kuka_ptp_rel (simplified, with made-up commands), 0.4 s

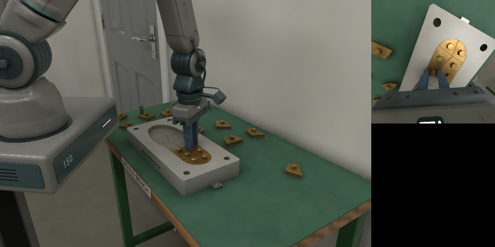R joints -15 38 14 130 -34 16 78, 392 175 836, 0 0 -100, -32 -95 0, 21. Torso joints 560. Base. Camera 531 -580 1231, -18 90 -40, 98 18 -4

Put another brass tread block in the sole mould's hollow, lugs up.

PTP_REL {A1 1.98, A2 -3.80, A3 4.38, A4 0.05, A5 2.60, A6 4.48, A7 -2.38}
GRIP(30.3)
